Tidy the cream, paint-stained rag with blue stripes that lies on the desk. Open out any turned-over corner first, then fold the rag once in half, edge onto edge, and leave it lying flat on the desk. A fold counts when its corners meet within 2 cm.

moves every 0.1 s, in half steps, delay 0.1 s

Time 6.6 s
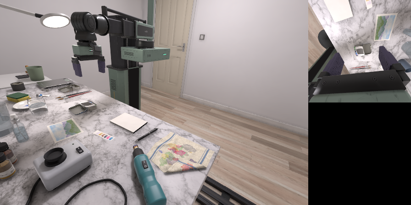C525 R434542395500600500439500421094e442493419

hold
B505500500
B518500500
B533500500
B542500500
B540500500
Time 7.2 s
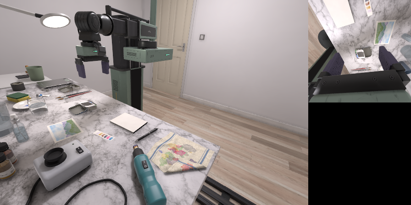C525 R442542389500600500439500421094e448493414

B528500500
B512500500
hold
hold
hold
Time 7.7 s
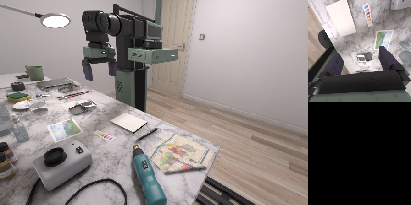C525 R450542383500600500439500421094e458493406

hold
hold
R525500485500492500460
R554500471500482500460
R578500456500474500460
R595500447500468500460
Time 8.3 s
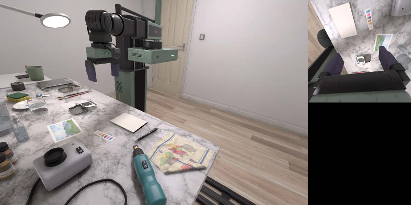C525 R456542380500600500444500417091e463493404

R603500443500466500460
R605500443500466500460
R605500441500464498460
R605500441500464498460
R605500441498466498460
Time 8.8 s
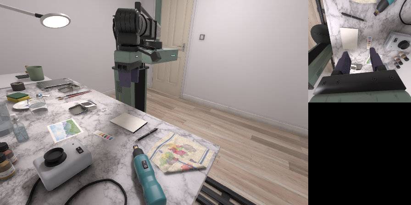C525 R484542365499600501474500404044e486493389

R605500441498466498470
R603500441500464500500
R601500443500464500500
R595500447498468498500
R584500452498472498500
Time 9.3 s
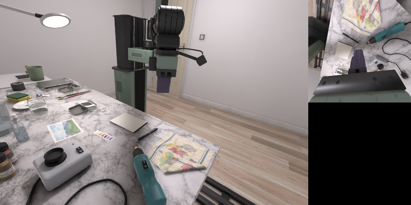C525 R513542349499600501507501400000e511493373

R564500463500480500500
R543500476500486500500
R521500489
hold
hold
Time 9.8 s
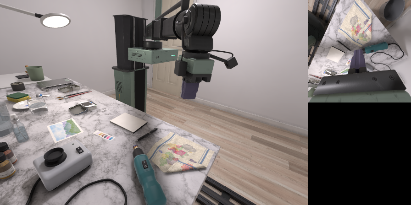C525 R528542340499600500525500403000e524493365

hold
hold
hold
R498500500
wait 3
R500502500
R500512500e500512500
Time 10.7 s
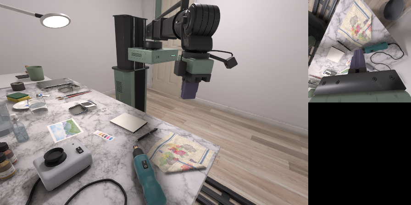C525 R528542340500600500524500403000e524493365

R500524500e500524500
R500534500e500534500
R500544500e500538500
R500554500e500542500
R500558500e500544500
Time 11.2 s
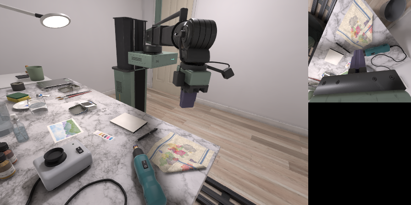C525 R528550340500600500524500403000e524500365

R500558500e500542500
R500556500e500542500
R500558500e500542500
R500556500e500542500
R500554500e500542500
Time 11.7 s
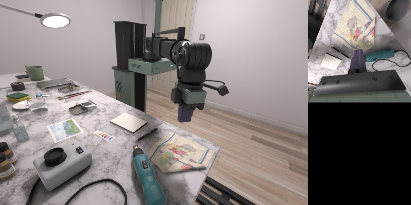C525 R528563340500600500524500403000e524513365

R500556500e500542500
R500556500e500542500
R500554500e500542500
R500556500e500542500
R500556500e500542500
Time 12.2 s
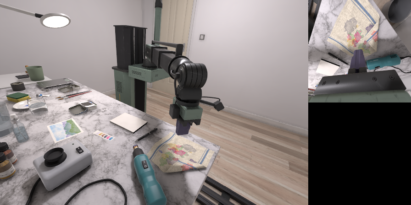C525 R528575340500600500524500403000e524525365

R500552500e500542500
R500544500e500542500
R500532500e500532500
hold
hold
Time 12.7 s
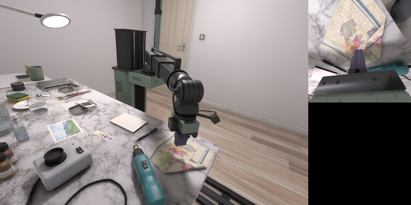C525 R528586340500600500524500403000e524537365

hold
hold
R504500502498504498500
R508500502494508498500
R506500502496508498500
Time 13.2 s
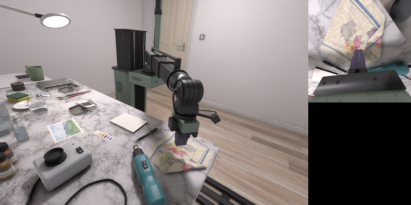C525 R528585341500600499523499403000e524537366

hold
R498500500500500500500
hold
R500502500
R500510500e500510500
R500526500e500526500
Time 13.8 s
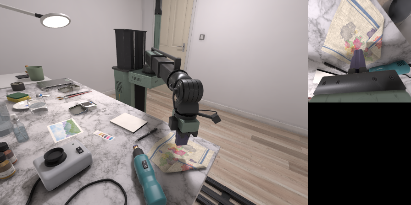C525 R529586341501600498520497402000e524537367

R500542500e500538500
R500548500e500544500
R500546500e500544500
R500536500e500536500
R500518500e500518500
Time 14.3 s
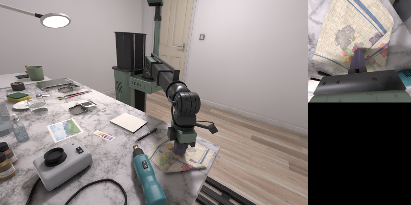C525 R529597341501600498520497402000e524547367

hold
R500502498
hold
hold
hold
hold
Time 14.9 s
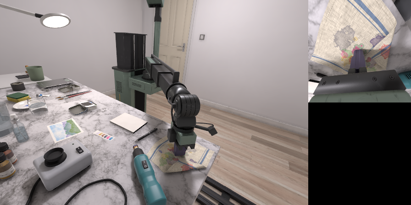C525 R529597341501600498520498402000e524549367

R502502490500500500528
R503502482500500500540
R505502478500500500540
R505502476500500500540
R503502478500500500540
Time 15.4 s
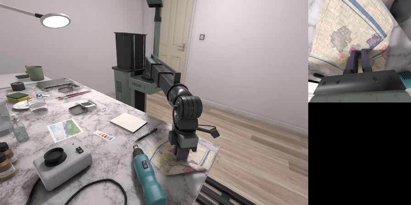C525 R529597338501600498520498402013e525549363

R503502478500500500540
R503502478500500500540
R505502480498500500538
R505502480
R503502482498500500500
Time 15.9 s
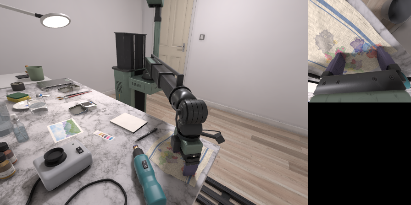C525 R531597332500600499520499402092e526549357

R496502494
R492502508
R492502508
R496502502498500500500
R498502500
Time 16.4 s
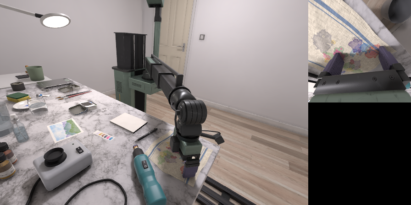C525 R530597332500600500520500402094e526549356

hold
R498500500
R498490500e498490504
R500474500e498474502
R500460500e500462502
R500458500e500458500
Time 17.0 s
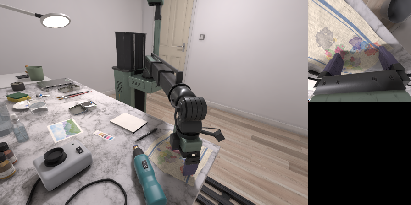C525 R529594332500600499520499402094e525546357

R500466500e500466500
Re500484500
R500498500
hold
hold
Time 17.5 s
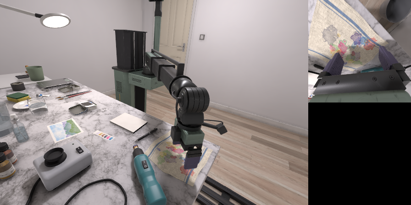C525 R529588332500600499520499402094e525539357

R496498492502512498460
R491498484502524498460
R487500475502534500460
R485500471504540500500
R484500467504544498460
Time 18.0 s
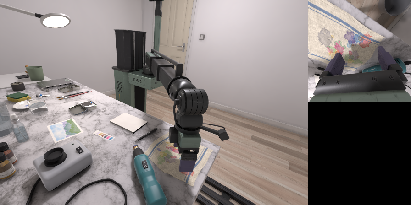C525 R527588328501600501499501400081e524539353

R484500467504546498460
R483500471504542500460
R485500475504536500500
R491500482504526500500
R495500486502518500500
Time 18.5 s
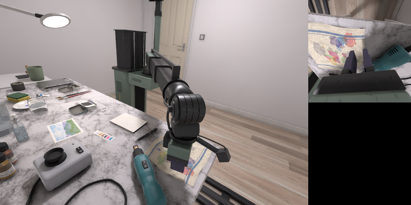C525 R523588320502600504461505408020e520539343

hold
hold
hold
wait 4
R500500498
R500500496
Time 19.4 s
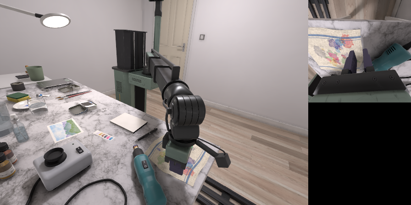C525 R523588318502600505456505410020e519539341

R498500496500502500500
hold
R500500500
hold
R500502500
R500512500e500512500
R500526500e500526500
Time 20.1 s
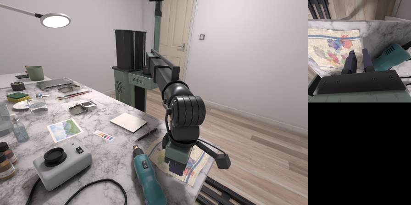C525 R523588318502600504455505411020e519539340

R500540500e500536500
R500542500e500542500
R500534500e500534498
R500518500e500518498
hold
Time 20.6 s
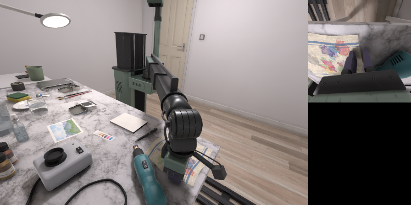C525 R523597318502600505455505411020e519548340

hold
R500502500502500498480
hold
hold
hold
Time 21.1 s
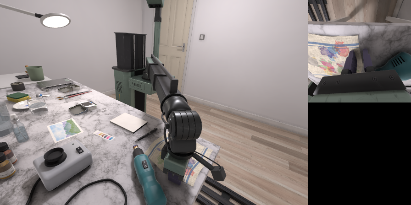C525 R523597318503600504455505411019e519549340

hold
R500502500500500500500
hold
R502502500490500507500
R502502500477500517500
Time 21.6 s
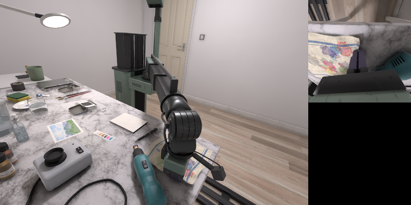C525 R523597318502600503456504410002e519549340

R502498500471500523500
R500494500469500524500
R502488502469500524500
R504482504471502523500
R508478508469504522500
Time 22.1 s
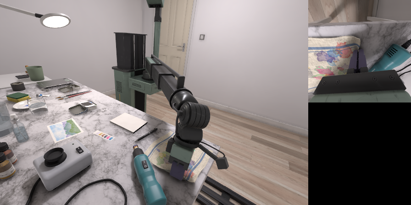C525 R523596318482596476458471414002e526549353

R511474513469506520500
R517468519467508518500
R521466527467510518500
R530468538467514512500
R540472546470518505500
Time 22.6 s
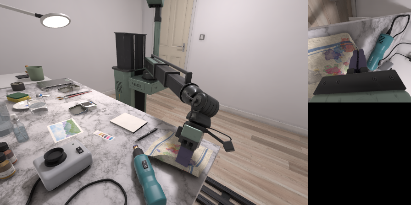C525 R526589322466582454460443428002e537549369

R547482556476520497500
R553494563483522489500
R553500565489518487500
R551502563495512490500
R541506552502506492500
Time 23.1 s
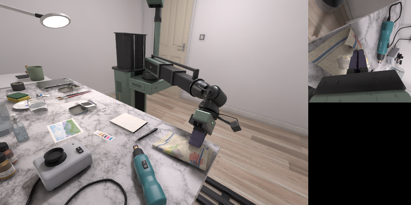C525 R541585340460573445445433451002e550549388

R534512540508502492500
R525516527512502491500
R515516517513502489500
R508512508510500493500
hold
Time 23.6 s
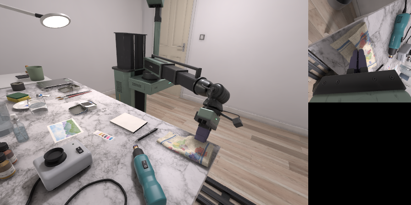C525 R548588349464580452438442447002e555549395

hold
hold
hold
R504504508502498496500
R507510516506494494500
R511512525510492491500
